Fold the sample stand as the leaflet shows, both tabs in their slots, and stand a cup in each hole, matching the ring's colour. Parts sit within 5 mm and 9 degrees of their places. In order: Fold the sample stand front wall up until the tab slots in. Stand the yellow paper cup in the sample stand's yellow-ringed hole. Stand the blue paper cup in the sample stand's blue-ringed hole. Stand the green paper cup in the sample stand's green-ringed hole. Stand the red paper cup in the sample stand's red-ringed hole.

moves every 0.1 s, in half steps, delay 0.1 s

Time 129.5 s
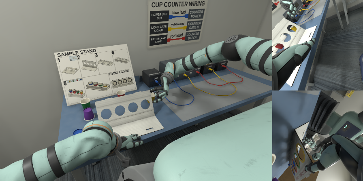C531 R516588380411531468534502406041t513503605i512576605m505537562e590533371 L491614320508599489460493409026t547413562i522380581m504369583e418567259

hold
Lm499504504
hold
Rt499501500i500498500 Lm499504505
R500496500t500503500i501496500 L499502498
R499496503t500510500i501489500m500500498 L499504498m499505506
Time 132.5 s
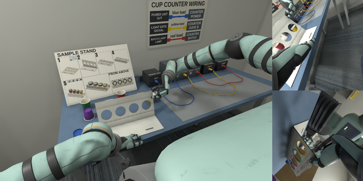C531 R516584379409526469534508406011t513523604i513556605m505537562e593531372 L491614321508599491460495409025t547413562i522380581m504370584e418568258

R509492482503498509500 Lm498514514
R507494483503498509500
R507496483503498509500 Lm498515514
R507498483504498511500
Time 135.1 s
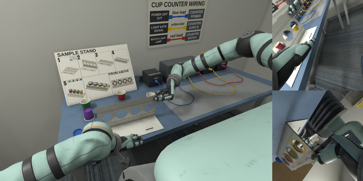C531 R520583371406511468534520408000t513532604i514542605m505537559e602530371 L491614321508599491460495409025t547413562i522380581m504371586e418567258

Rm500500497
hold
R501498497503500501500
R503498495508500504500m500500498
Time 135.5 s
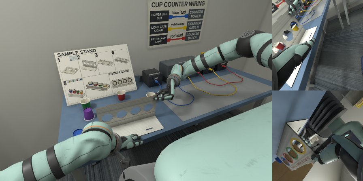C531 R520583371406511468534520408000t513532604i514541605m505537556e602530371 L491614321508599491460495409025t547413562i522380581m504371586e418567258

R503498491515500506500
R504498488520498510500
R504500486523498511500m500501498
R504502486523498511500
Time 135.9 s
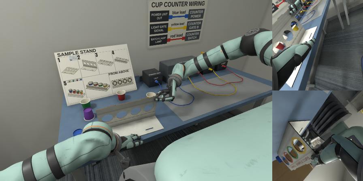C531 R520583369406509468533533411000t513532604i514541605m505537554e604529371 L491614321508599491460495409025t547413562i522380581m504371586e418567258

R504500486525500511500
R504500486525500511500e515482495
R504500486525498511500e511486496
R504502488525496511500
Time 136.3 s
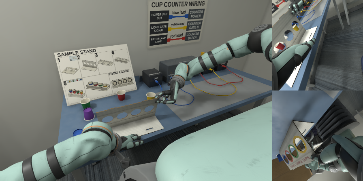C531 R521584366405507469530551419000t514532604i514541605m505538553e609526370 L491613321508599491460495409024t547413562i522380581m503372586e418567258

R502504489523496511500
R501504489523498511500 Lm499514512
R503502491525498511500
R502502489525498511500 Lm499513512
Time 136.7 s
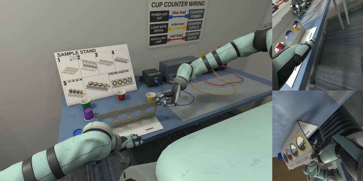C531 R522585364405505469526567431000t515532604i514541605m505538553e612525369 L491613321508599491460495409024t547413562i522380581m503372586e418567258

R502504489525498511500t500525488 L498506494
R503504491523496511500
R502506489523496511500
R502506489525498511500
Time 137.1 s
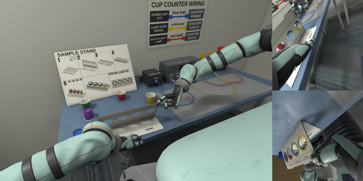C531 R523587362406503467522581445000t515532604i514541605m505538553e616524368 L491613321508599490460494409024t547413562i522380581m503371586e418567258

R501504491525498511500 Lm499513512
R501506491525496511500
R502508493525496511500e506498498
R502508493525498511500
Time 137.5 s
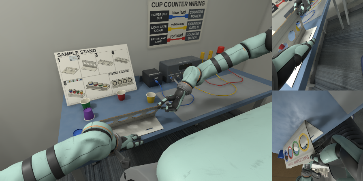C531 R523588360406501465515591462000t515532604i514541605m505538553e619525367 L491613321508599490460494408024t547413562i522380581m503371586e418567258

R502508493524498509500
R503508495524498509500
R501508496525498511500t498525488
R501510496525496511500
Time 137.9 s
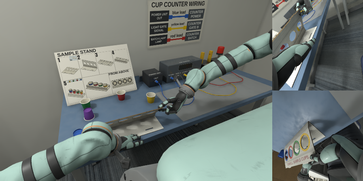C531 R524590358407501463509598480000t516531604i514541605m505538553e622524366 L491613320508599490460494408025t547413562i522380581m503371586e418567258

R501510496526496508500
R500508494526498508500
R500506494524498509500
R501506496524496509500 L501506496
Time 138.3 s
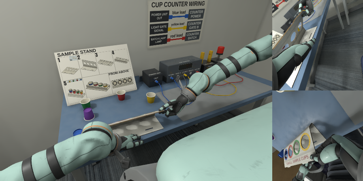C531 R524592357408502461502600499000t516531604i514541605m505538553e623526366 L491613321508599490460494409024t547413562i522380581m503371586e418567258

R499506496526496508500
R499506498526496508500
R499506496524496509500t496525488i505475485 Lm500513511
R499506496524498509500
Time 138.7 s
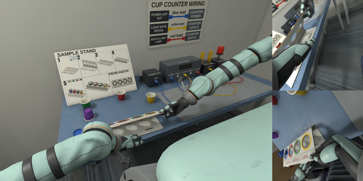C531 R525594356409503459495598518000t517531604i514541605m505538553e624526366 L491613321508599490460494408024t547413562i522380581m503371586e418567258

R501506496523498507500
R501504496519498506500 Lm501513512
R499500498512498504500 Lm501512511
Rt494525487
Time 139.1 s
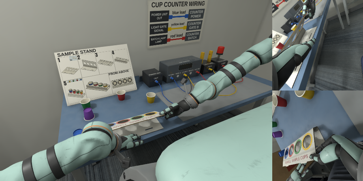C531 R525595356409505458490594532000t517531604i514541605m505538553e624527366 L491613321508599490460494408024t547413562i522380581m503372586e418567258

Lm500513512
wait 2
Rt493525488i505474485 Lm501512512
hold
Lm501512511
Lm501511511
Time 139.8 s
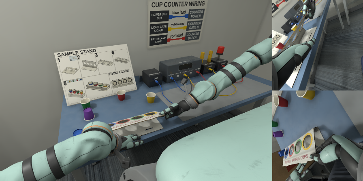C531 R525595356409505458490594533000t517532604i514542605m505538553e624527366 L491613321508599491460495408024t547413562i522380581m504371586e418567258

Rt492525488i505474484
Lm501511510
Lm501513512
hold
Lm500511510
Rt491525487
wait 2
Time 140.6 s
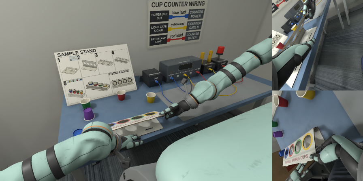C531 R525595356409505458490594533000t517532604i514542605m505538553e624527366 L491613321508599490460494408024t547413562i522380581m504371586e418567258

hold
hold
Rt490525487i505473484
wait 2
Lm501511510
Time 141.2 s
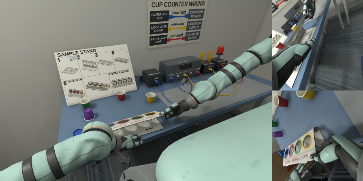C531 R525595356409505458490594533000t516532604i514542605m505538553e624527366 L491613321508599490460494408024t547413562i522380581m503371586e418567258

hold
R500498500498500501500
R500494500493500498500
R498492501488500496500
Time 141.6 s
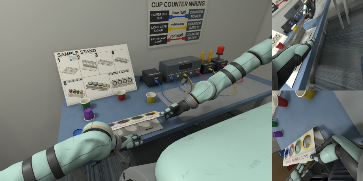C531 R525595356409504458490594531000t516532604i514542605m505538553e624527366 L491613321508599490460494408024t547413562i522380581m504371586e418567258

R499488503480502492500
R499486503473502490500
R497486503472502491500
R497486503472500491500
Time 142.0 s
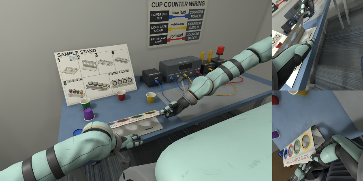C531 R524593356409503459496598518000t515532604i514543605m505538553e624526366 L491613321508599490460494408024t547413562i522380581m504371586e418567258

R497486503472500491500
R497486505473500490500t492524488i505472483
R496488506473500490500e483494506
R496488506472500491500 Lm500511510
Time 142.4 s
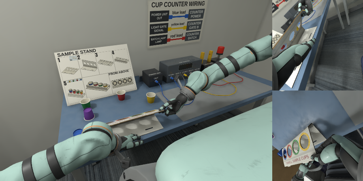C531 R524591357409501459503600496000t513532604i514543605m505538553e623526366 L491613321508599490460494408024t547413562i522380581m504372586e418567258

R496490506472500491500
R496490506475502487500t497516494i503481491 Lm500511511
R494488508480504486500t499504499i501495499
R494488508486506484500t501500500i500501500 Lm500511511
